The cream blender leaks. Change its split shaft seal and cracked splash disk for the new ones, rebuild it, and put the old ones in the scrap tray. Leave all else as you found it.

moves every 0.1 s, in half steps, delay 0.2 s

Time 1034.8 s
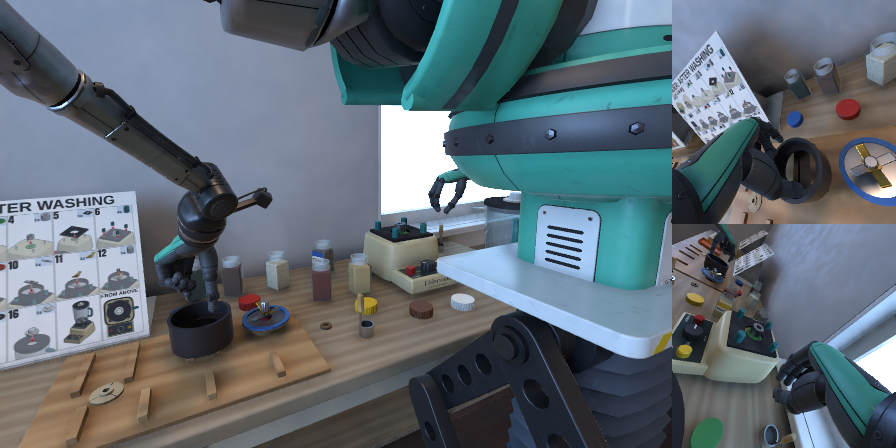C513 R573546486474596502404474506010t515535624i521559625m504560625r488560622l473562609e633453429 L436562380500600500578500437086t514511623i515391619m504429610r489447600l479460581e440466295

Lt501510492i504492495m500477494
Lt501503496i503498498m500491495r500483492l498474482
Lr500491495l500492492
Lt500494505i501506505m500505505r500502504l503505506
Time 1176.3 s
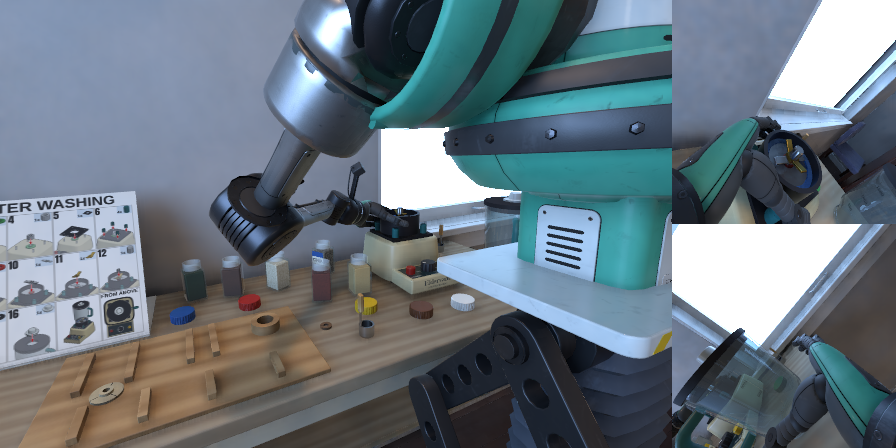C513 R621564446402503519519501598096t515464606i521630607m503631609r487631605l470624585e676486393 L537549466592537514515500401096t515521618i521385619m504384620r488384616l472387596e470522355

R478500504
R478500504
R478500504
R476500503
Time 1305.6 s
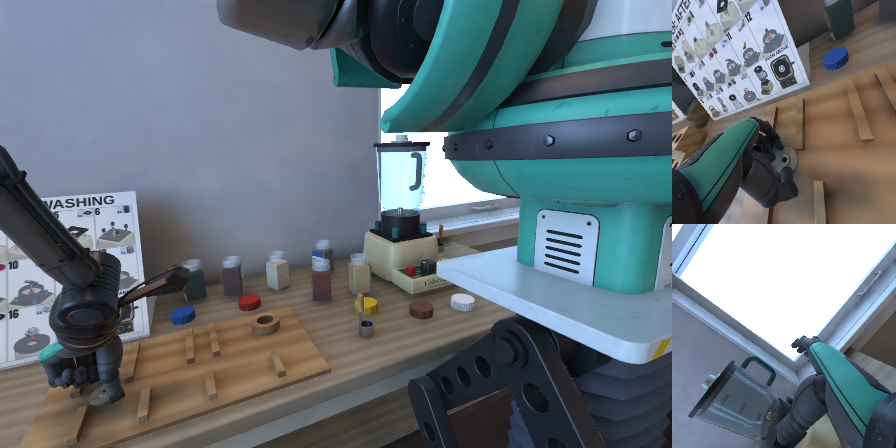C513 R585522457402500521521500598096t515467609i521627610m504627612r488627608l470622587e680472387 L412583350500600500579500439015t517474607i517432608m506456574r490460566l478461560e443466288

hold
hold
hold
hold
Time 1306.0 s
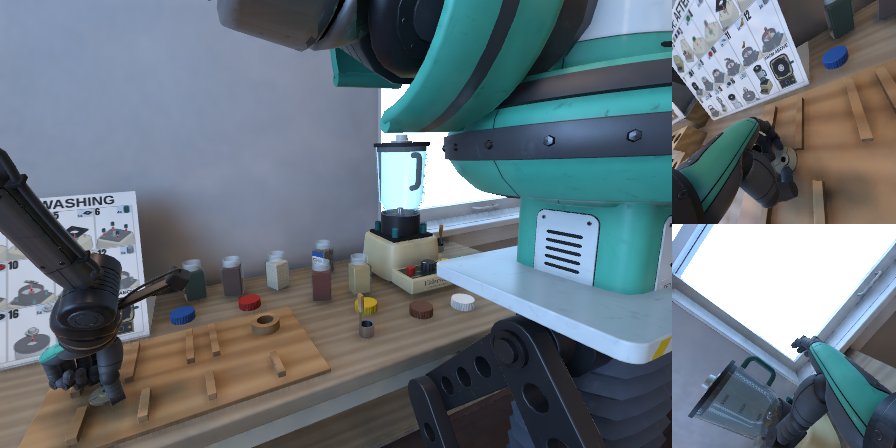C513 R585522457402500520520500598096t515467609i521627610m504627612r488627608l470622587e680472387 L412584350500600500579500439015t517474607i517432608m506456574r490460566l478461560e443466288

L497498501
L496498499
hold
L498500499
L498502499
hold
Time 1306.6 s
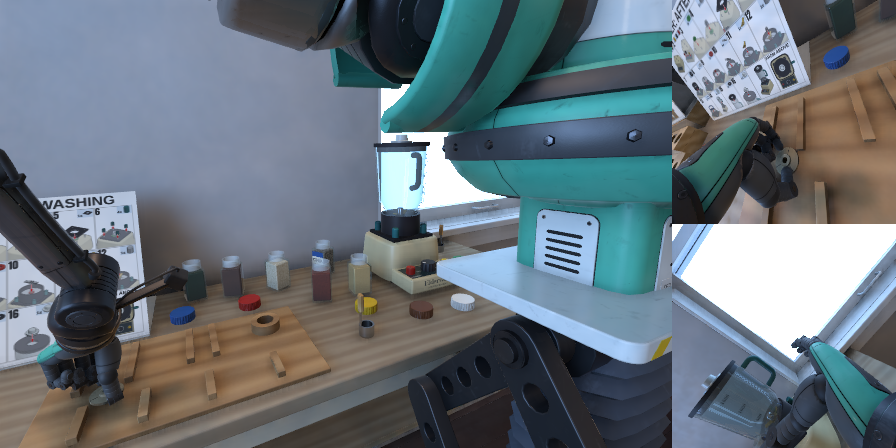C513 R585522457402500520520500598096t515467609i521627610m504627612r488627608l470622587e680472387 L412584350500600500579500439015t517474607i517432608m506456574r490460566l478461560e443466288

L499502502
L499502502
L500504500
hold
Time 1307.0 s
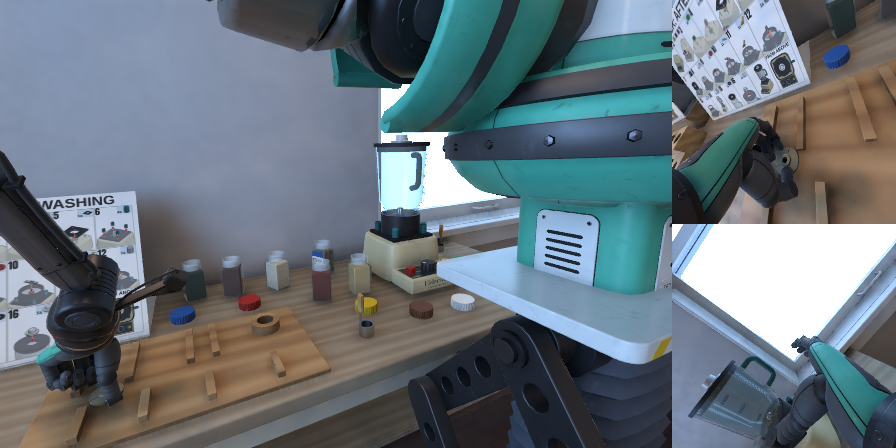C513 R585522457402500520520500598096t515467609i521627610m504627612r488627608l470622587e680472387 L411584350500600500579500439015t517474607i517432608m506456574r490460566l478461560e443466288

L501502498
hold
L501504498
L500504500
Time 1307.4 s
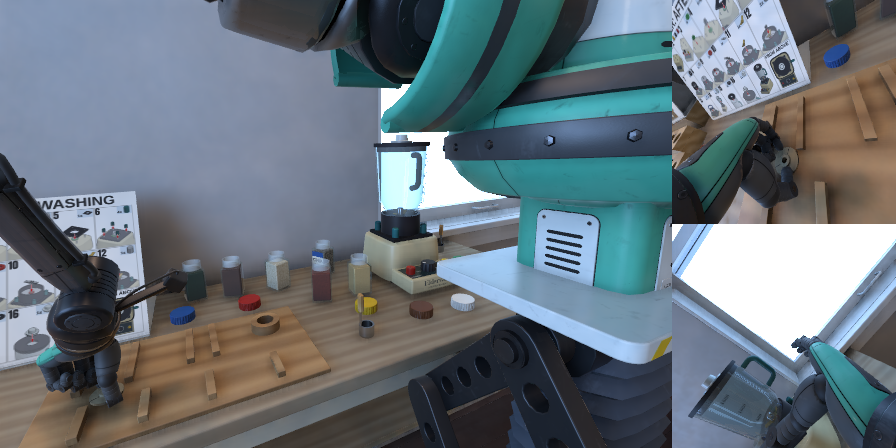C513 R585522457402500521521500598096t515467609i521627610m504627612r488627608l470622587e680472387 L411585350500600500579500439015t517474607i517432608m506456574r490460566l478461560e443466288

L500500500
Li499500500
hold
hold
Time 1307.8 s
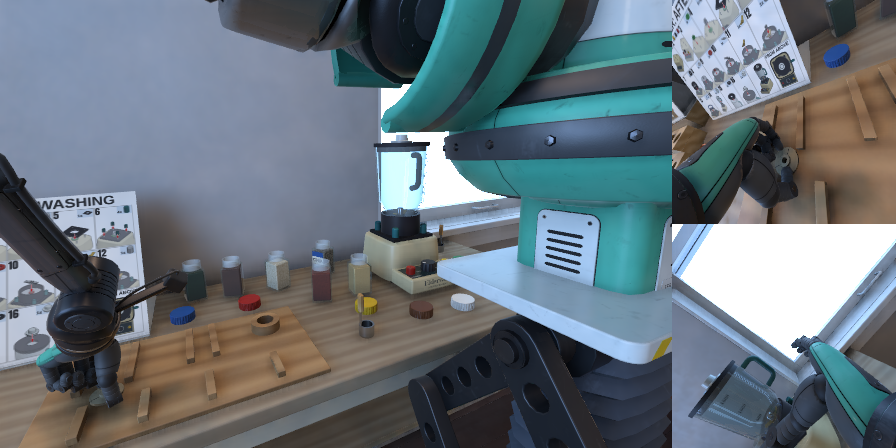C513 R585522457402500520520500598096t515467609i521627610m504627612r488627608l470622587e680472387 L411585350500600500579500439015t517474607i517432607m506456574r490460566l478461560e443466288

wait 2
Lt500498500i500502501
Lt500495500i500504501
Li500505500
L501502498i501505500
L500502500t500503500i500505500
Li500505500
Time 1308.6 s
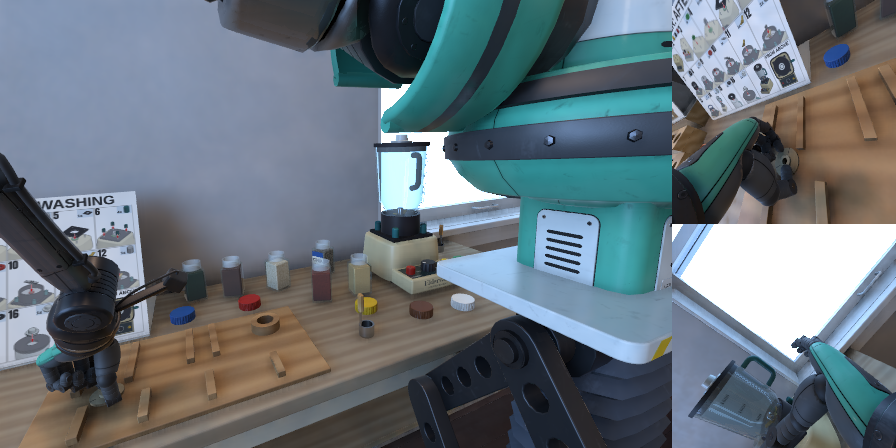C513 R585522457402500520520500598096t515467609i521627610m504627612r488627608l470622587e680472387 L411585350500600500579500439009t517470607i518436608m506456574r490460566l478461560e443466288

Li500505500
Li500505500
Li500505500
Li500505500
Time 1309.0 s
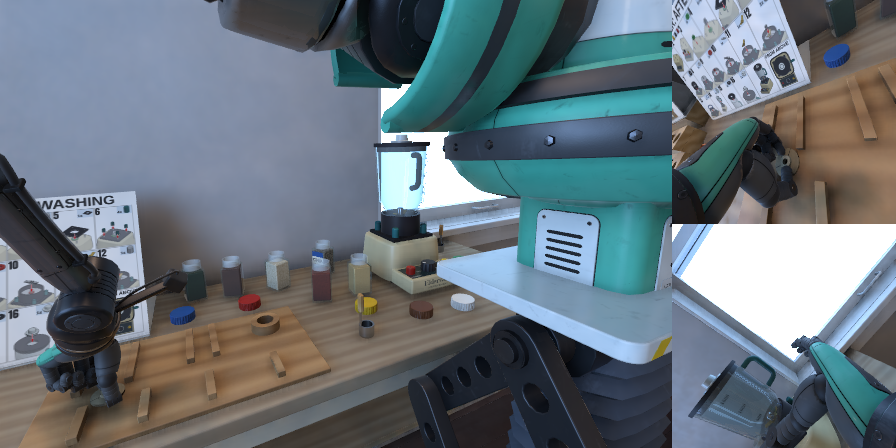C513 R585522457402500521521500598096t515467609i521627610m504627612r488627608l470622587e680472387 L411585350500600500579500439009t517473607i518442608m506456574r490460566l478461560e443466288

Lt500499500i500499500
Lt500496499i500501499m500500499r500500499l501499499
Lt501495498i501502498m500500497r500500497l501500497
L500502500i501504498l501500497
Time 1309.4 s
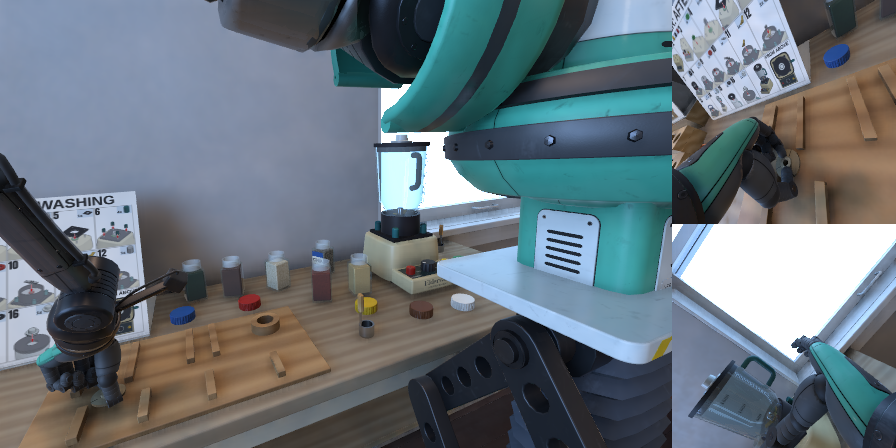C513 R585522457402500521521500598096t515467609i521627610m504627612r488627608l470622587e680472387 L411585350500600500579500439008t517473607i519445608m506456574r490460566l478461560e443466288

Lm500500497r500500497
Lm500500497r500500497l500500497
Lm500500497r500500497
hold
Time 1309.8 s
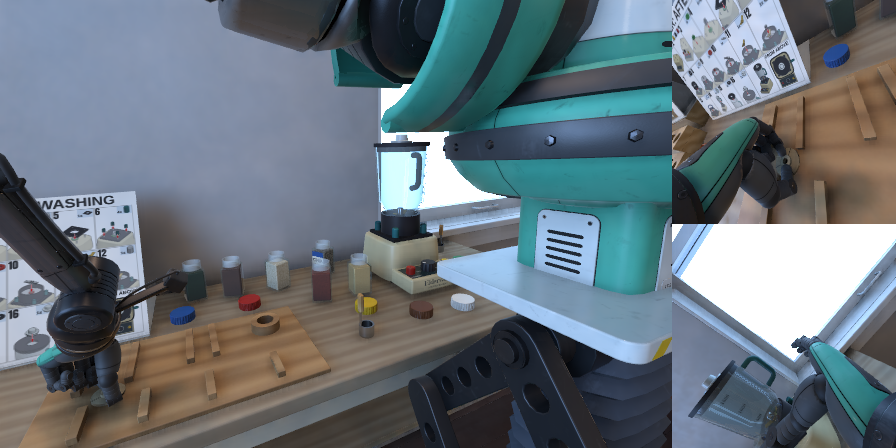C513 R585522457402500520520500598096t515467609i521627610m504627612r488627608l470622587e680472387 L411585350500600500579500439006t518471607i519444608m506456570r490460562l479461556e443466288

L500500500m500500497r500499497l500499498
hold
L499498502
L499496502m500499498r499499499l500499499
